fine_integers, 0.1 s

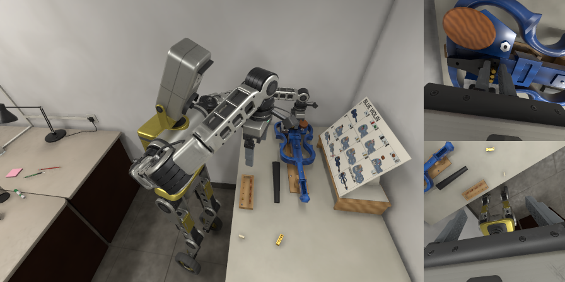R 397 -73 495, 0 0 -100, 0 -100 0, 110. L 441 584 121, 0 0 -100, 30 -95 0, 16. Base. Camera 524 -513 931, -40 63 -66, 88 47 -9
39735,-7278,49477,-31414,8,-2,11000,44142,58417,12073,31018,4808,35,1640,0,0,0

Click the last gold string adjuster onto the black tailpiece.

39734,-7265,49470,-31416,3,-8,11000,44150,58194,13673,31014,4822,63,1641,0,1,-1
